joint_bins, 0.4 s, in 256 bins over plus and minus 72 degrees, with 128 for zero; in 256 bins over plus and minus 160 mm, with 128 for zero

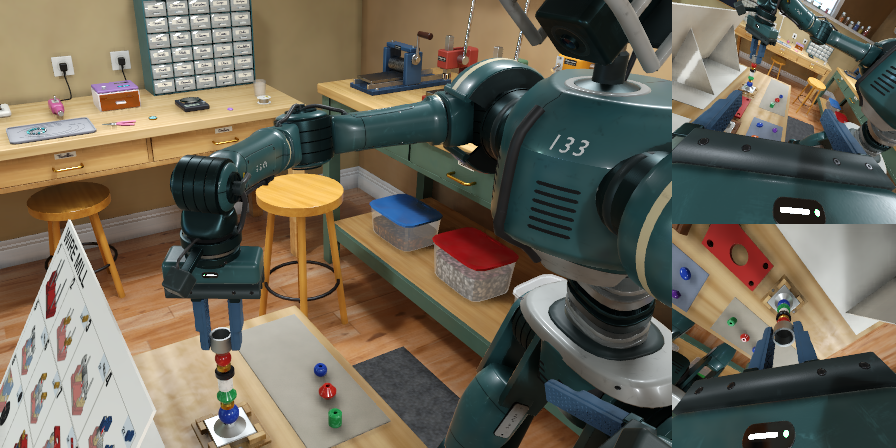R joints 86 7 -78 66 -99 99 -14, 536 -10 158, 0 0 -100, 95 -32 0, 27. L joints -7 42 38 112 128 -93 134, 337 314 246, 24 -96 -17, -95 -27 17, 110. Torso joints 430. Base. Camera 597 636 630, -28 -85 -44, -95 31 0

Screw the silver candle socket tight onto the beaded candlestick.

127 128 130 128 126 129 211 37 128 128 128 128 128 128 128 255 128 128 128 128
